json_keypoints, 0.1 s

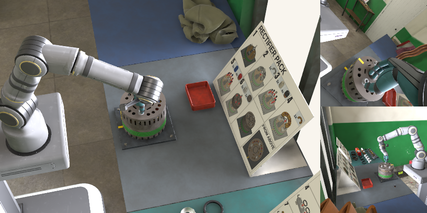R 433 -48 152, 0 0 -100, -2 100 0, 21, tips 13 23 104, 20 57 105, 5 56 105. Base. Camera 315 -1001 1279, 12 64 -76, 98 -21 -2
{"arm": {"points": [433.3, -47.5, 272.0, 433.7, -68.6, 152.1, 433.1, -27.6, 151.9], "thumb": [13.0, 22.7, 104.3], "index": [20.0, 56.6, 104.9], "middle": [5.2, 55.8, 104.9]}, "base": [0.0, 0.0, 0.000]}

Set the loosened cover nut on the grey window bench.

{"arm": {"points": [432.9, -48.2, 271.8, 423.1, -67.0, 151.9, 442.4, -30.6, 151.7], "thumb": [13.1, 22.3, 104.5], "index": [20.0, 56.7, 104.9], "middle": [5.2, 55.6, 105.5]}}
